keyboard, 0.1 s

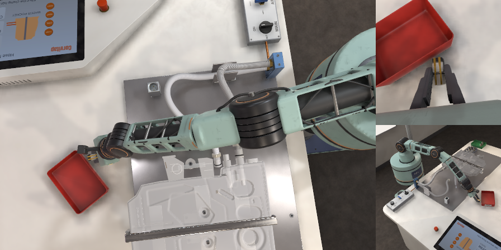R -314 1057 29, -58 80 -18, -29 0 96, 21. Camera 1056, -1 99 13, 100 1 0

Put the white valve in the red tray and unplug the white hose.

> d1 r12 s2 x21
